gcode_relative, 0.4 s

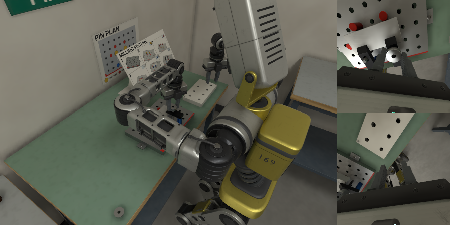R 311 -312 158, 0 0 -100, -60 -80 0, 36. L 375 -60 112, 0 0 -100, -43 -90 0, 35. Base. Camera -36 541 740, 43 -60 -67, -80 -60 2

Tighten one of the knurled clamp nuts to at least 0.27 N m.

T2 G91 G1 X0.6 Y-0.1 Z-0.3 A0.0 B0.0 C-44.2 S49.7
